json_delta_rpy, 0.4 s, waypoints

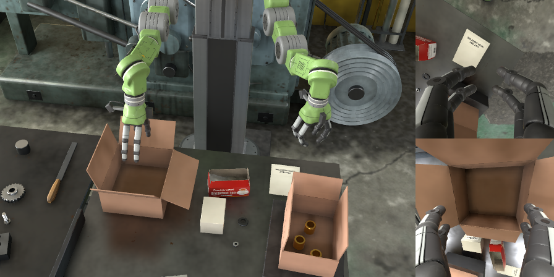R 755 -178 201, 22 0 -98, -98 0 -22, 126, tips 18 -74 147, 18 74 147, -18 74 147, -18 -74 147. L 643 362 198, 0 1 -100, -47 88 1, 34, tips 18 27 146, 18 -23 145, -18 -23 145, -18 22 145. Camera 1769 180 1243, -71 -9 -69, -14 99 1

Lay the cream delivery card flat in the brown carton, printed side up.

{"right": {"position": {"x": 1.3, "y": -0.8, "z": -0.2}, "rotation": {"roll": 0.1, "pitch": -0.3, "yaw": 0.1}, "thumb": {"thumb_x": 0.0, "thumb_y": 0.1, "thumb_z": 0.0}, "index": {"index_x": 0.0, "index_y": -0.2, "index_z": 0.1}, "middle": {"middle_x": 0.0, "middle_y": -0.1, "middle_z": 0.1}, "ring": {"ring_x": 0.0, "ring_y": 0.1, "ring_z": 0.0}}, "left": {"position": {"x": 15.3, "y": -54.9, "z": -0.1}, "rotation": {"roll": -0.4, "pitch": 0.0, "yaw": -27.9}, "grip": 0.36, "thumb": {"thumb_x": 0.0, "thumb_y": 3.1, "thumb_z": 1.1}, "index": {"index_x": 0.0, "index_y": -7.9, "index_z": 2.1}, "middle": {"middle_x": 0.0, "middle_y": -7.9, "middle_z": 2.1}, "ring": {"ring_x": 0.0, "ring_y": 8.7, "ring_z": 2.2}}}
